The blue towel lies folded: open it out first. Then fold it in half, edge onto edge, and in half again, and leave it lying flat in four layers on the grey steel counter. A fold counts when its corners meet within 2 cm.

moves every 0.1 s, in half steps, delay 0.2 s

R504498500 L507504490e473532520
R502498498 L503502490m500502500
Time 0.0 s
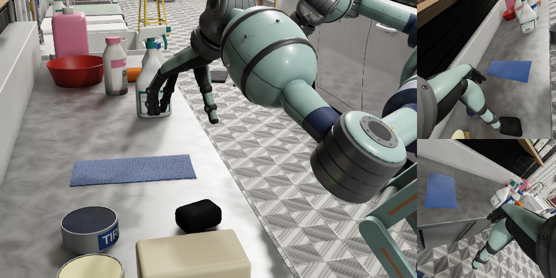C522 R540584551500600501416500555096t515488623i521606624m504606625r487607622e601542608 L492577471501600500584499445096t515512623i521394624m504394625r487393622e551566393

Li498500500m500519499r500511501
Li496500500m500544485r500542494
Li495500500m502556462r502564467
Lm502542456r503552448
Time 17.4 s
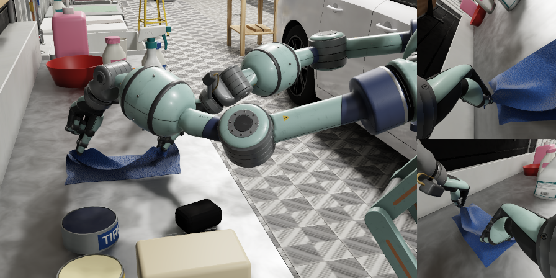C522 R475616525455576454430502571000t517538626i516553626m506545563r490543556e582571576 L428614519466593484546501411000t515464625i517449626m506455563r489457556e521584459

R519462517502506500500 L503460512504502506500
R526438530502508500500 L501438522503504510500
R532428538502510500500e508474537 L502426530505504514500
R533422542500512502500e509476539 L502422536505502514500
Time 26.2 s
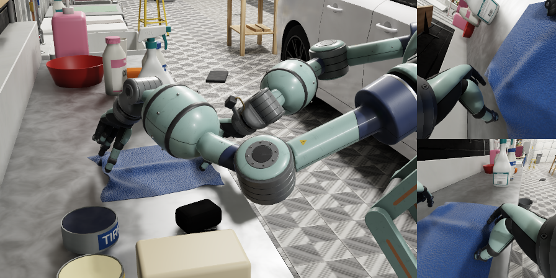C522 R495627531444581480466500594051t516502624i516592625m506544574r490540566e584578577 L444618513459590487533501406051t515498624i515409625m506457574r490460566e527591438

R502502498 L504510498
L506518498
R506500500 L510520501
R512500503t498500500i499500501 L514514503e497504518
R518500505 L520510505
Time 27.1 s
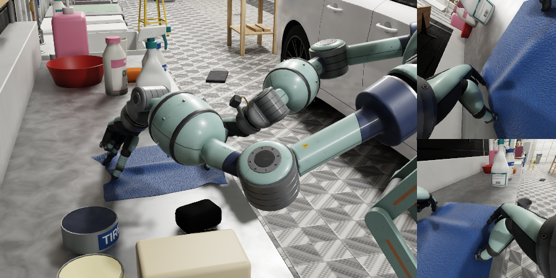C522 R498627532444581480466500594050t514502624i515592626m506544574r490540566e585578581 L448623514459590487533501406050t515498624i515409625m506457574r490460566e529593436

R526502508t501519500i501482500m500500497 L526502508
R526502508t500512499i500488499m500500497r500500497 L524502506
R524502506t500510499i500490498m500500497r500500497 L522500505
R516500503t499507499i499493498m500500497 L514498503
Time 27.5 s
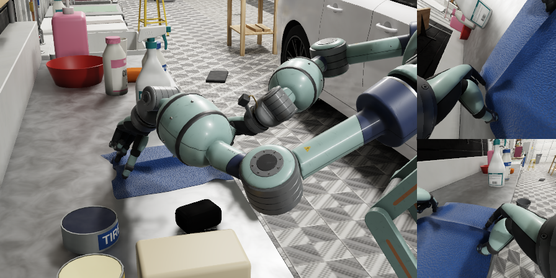C522 R503627534444581480466500594024t516520624i517575626m506544571r490541563e586578585 L453624516459590487533501406050t515498624i515409625m506457574r490460566e530595434

Rt499504500i499497499m500500497r500500497
Rm500500497r500501498
R502500498m500500499r500501499
Rt499500500m500500501r500501501 L504498498
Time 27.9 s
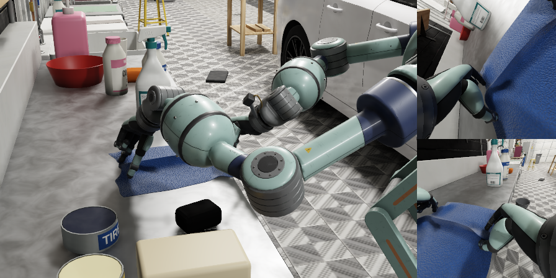C522 R505627535445581480466500594016t516526624i516570624m506544567r490541559e586578586 L455624517459590486533501406050t515498624i515409625m506457574r490460566e530595434

Rt499499500i500501501m500500502r500500502 L504496498t500497500i500502500
Rt498493501i499506501m500500503r500499503 L500484496t500493500i500505500
Rt498483501i499516501m500500504r500499504 L498468496t500490500i500508500
R502500498t499476501i499522501m500500505r500499505 L496458504502500498500t500489500i500510500
Rt499478500i500521500m500500504 L493458516502500496500t500488500i500511500
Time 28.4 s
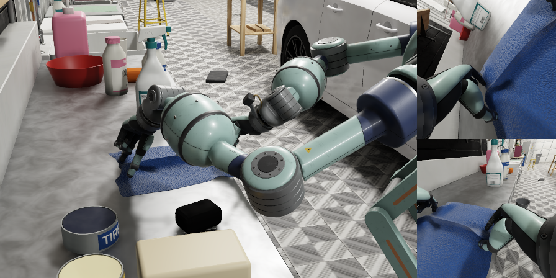C522 R505627535445581480466500594019t516523624i516572625m506544569r490541561e586578586 L455622517459590486533501406045t515494624i515412625m506457574r490460566e530594434

Rt499483499i500515499 L486466533502500494500t500489500i500511500
Rt499489498i500509498 L481476545t500491500i500511500
Rt500496499i500503499 L480486555502500496500t500492500i500511500
Rt500510501i500490501m500500499r500500499 L480490555502500496500t500492500i500511500
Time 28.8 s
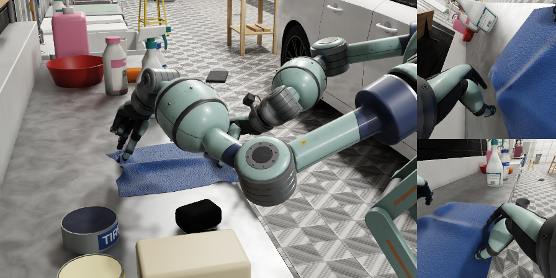C522 R505627535445581480466500594053t515501625i515594626m506544574r490540566e586578586 L453615520462591488533501406027t515482624i515423625m506457574r490460566e527591439

Rt500520501i500481501m500500497r500500497 L482498553t500491500i500506500
Rt500521501i500480501 L485504549t500498500i500505500
Rt500512500i500489500m500500497r500500497 L487512545t500497500i500502500
Rt499508499i500493499m500500497r500500497 L489512539i501504499
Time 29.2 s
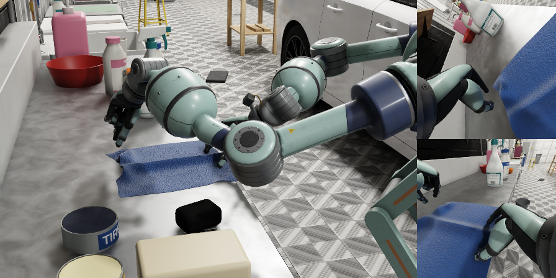C522 R505627535445581480466500594047t516504625i516588626m506544573r490540565e586578586 L448613532464593489533501406011t515472624i515436626m506457574r490460566e524589453

Rt499506499i500494499m500500497 L495508522t501492498i501510497m500500498r500499498
Rt499504499i500496499m500500497r500500497 L500502506t500499500i500499500m499500500r500499500
Ri500497500m500500497r500501498 Lt500497499i500502499
Rt498502500i499498500m500500499r500501499 Lt500502501i499495501m500500501r500500501
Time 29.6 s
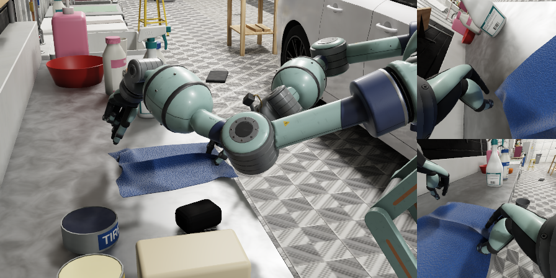C522 R505627535445581480466500594026t517518625i516575625m506544569r490540561e586578586 L445616541464593488533501406005t515469624i516441625m506457574r490460566e523589462

Ri499499500m500500501r500501501
Rt499501500m500500503r500500502 L502500500500498500500
Rt499496500i500504500m500500503r500500503 L493508508502484498500
R502498498t499488500i500513501m500500505r500499504 L487518515502472494500
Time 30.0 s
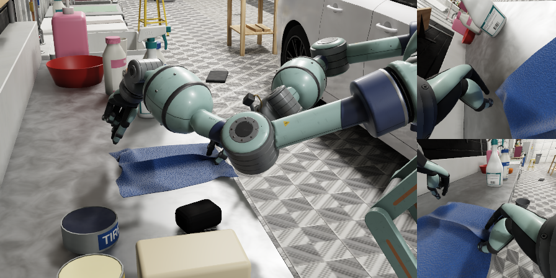C522 R505627535445581480466500594023t516520624i515573625m506544567r490541560e586578586 L445616540464593489533501406005t515468624i516439625m506456574r490459566e523589462

Rt499483500i500518500m500500505r500499505 L493528516502474494500
R502498500t499484500i499516500 L502530506502482498500
Rt500491500i500511499 L506528496502490500500
Ri500507500 L508522495
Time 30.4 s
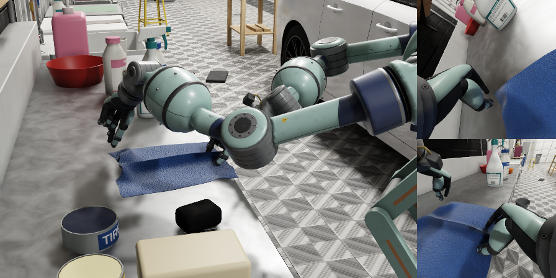C522 R505627535445581480466500594037t515511625i516583626m506544572r490540564e586578586 L443620543469594485547501412006t515468624i515439625m506456574r490459566e523589468

Ri500504500 L508516495
Ri500499500 L506514496
Ri500496500
hold
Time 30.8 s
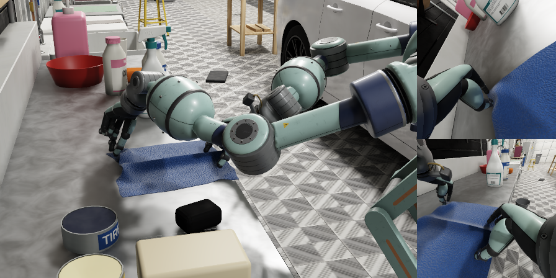C522 R505627535445581480466500594053t515502625i515596625m506544574r490540566e586578586 L443625543470594484551502414006t515468624i515439625m506456574r490459566e524592467

L504502496
hold
L502502498500502500500
R502500498 L496502498500510500500
R502502498 L490502495500520500500t501501500
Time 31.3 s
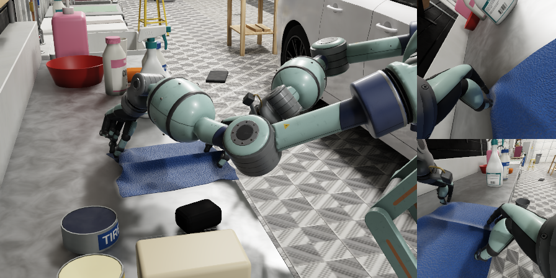C522 R505627535445581480466500594051t515502625i515592625m506544574r490540566e586578586 L443626543470594484550502414006t514468624i515439625m506456574r490459566e524592467

L486502495500526500500
L488500495500526500500
L494500496500516500500t501500501
Lt500497500i500502500
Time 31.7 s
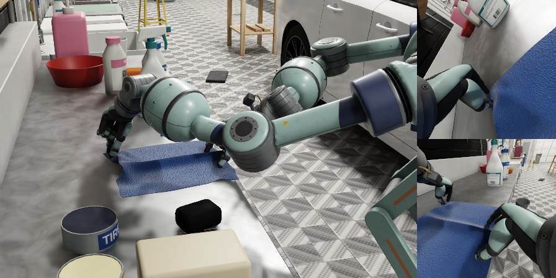C522 R505627535445581480466500594051t515502625i515592625m506544574r490540566e586578586 L441626543468594488538501407006t515469624i515439625m506456574r490459566e524591468

Rt499501500i499499500 Lt501492498i501507498m500500498r500500498
Lt501488496i502510497m500500497r500500497
Lt501493498i501506498m500500497
Lt500499500i500500501m500500497r500500497
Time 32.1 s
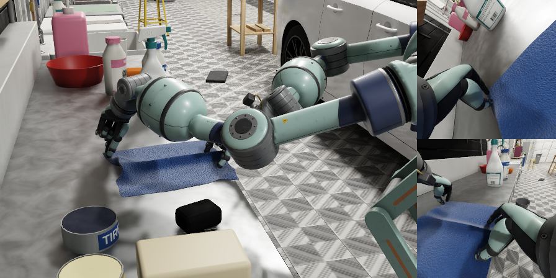C522 R505627535445581480466500594051t515502625i515592625m506544574r490540566e586578586 L440626543467594490533501406000t515463623i516445623m506456572r490459564e524590468

Lt500504502i499496502m500500497r500500497
L507498492500498500500t500506502i499494502m500500498r500500498
R502502498t499501499 L511498483500494500500t499514502i498485502m500500501r500500501
L514500477500494500500t500523501i499476501m500500502r500500504
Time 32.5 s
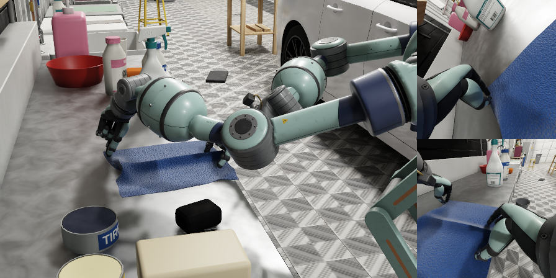C522 R505627535445581480466500594051t515502625i515592625m506544574r490540566e586578586 L440626542467594490534501406000t515463623i516444624m506456569r490459561e524590468

L512500475t500524501i499476501m500500502r500500505
L509500481t501521500i500480500m500500502
L507500488t501516499i500487499m500500504
Rt499500501i500498501 Lt501511499i500495499
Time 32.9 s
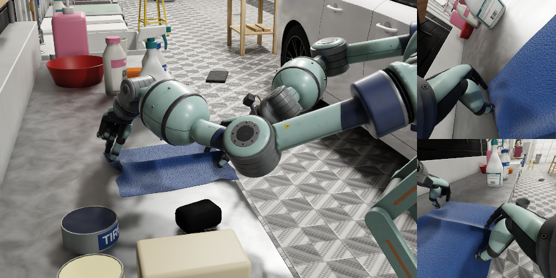C522 R505627535444581480466500594050t515503624i515592625m506544574r490540566e586578586 L442626538467594489536501407033t514486625i515418626m507456571r490459565e524592463

Lt501507499i500501500
Lt501503499i500504500
Lt501500500
Rt500505500i500498500 Lt501487501i501512500m500500499r500500499
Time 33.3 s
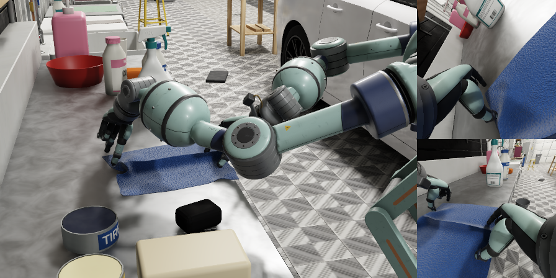C522 R505627535444581480466500594050t515503625i515591626m506544574r490540566e586578586 L442626538467594488536501407046t515497623i515414625m507456575r490459566e524592463

Rt500512500i500490500m500500498r500500498 Lt501471498i502526496m500500497r500500497
Rt501520499i501482500m500500497r500500497 Lt502461494i503535492
Rt500518499i500483499m500500497 L502500500t502472494i502523494m500500497r500500497
Rm500500497r500500497 Lt499511502i498484504m500500502r500500503
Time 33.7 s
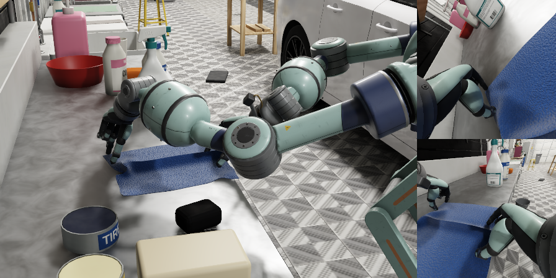C522 R505627535444581480466500594041t516509625i516587626m506544573r490540565e586578586 L442626538467594488536501407019t515479623i516433623m507456573r490459564e524592463

R502502498t500508499i500491498m500500497r500500497 Lt498524505i497472507
Rm500500497 Lt499526504i498472504
Rt499503500i499497500m500500497r500501497 Lt500518501i500482500r500500501
Rt499500500m500500497 Lt500512500i500489499
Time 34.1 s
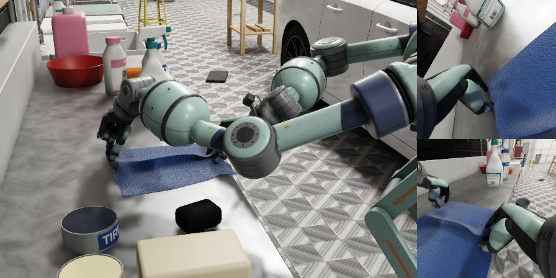C522 R505627535445581480466500594017t517525623i516570624m506544569r490540561e586578586 L442626538467594489536501407027t515482624i515423626m507456574r490459566e524592463

Rm500500499r500501500 Lt500509500i500496500
Rt499500500m500500501r500500502 L502500498i500501501
Rm500500503r500500503 Lt501503500i500503501
Rm500500503 Lt501500500i500503500
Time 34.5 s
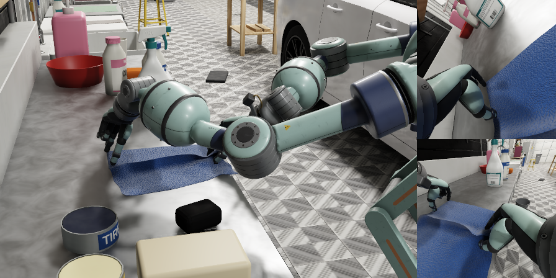C522 R505627535445581480466500594016t516525624i516569625m506544567r490541560e586578586 L442626538467594488536501407044t514494624i515414625m507456574r490459566e524592463

Ri499501500m500500503r500500502 L504498496t501499500
R502500498t499495501i499506501 L504484496t501497500i500502500
R502498498t499485501i499515501m500500502r500499503 L504466496
Rt499478501i499521501m500499503r500499503 L509450493500500502500t500496500
R502498500t500479500i500519500m500500504r500499503 L517448483500504506500
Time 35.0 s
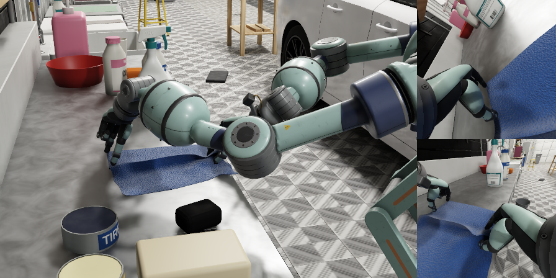C522 R505627535445581480466500594018t516524624i515571625m506544570r490541563e586578586 L442624538467594488536501407042t515493624i515417625m507456574r490459566e524590463

Rt500485499i500515499 L526454470497506508500e496486476
Rt500494499i500509498r500500501 L535464456498506506500e499492462
Rt500499500i500502499 L540474449498506506500
Ri500498500 L540484445498506506500
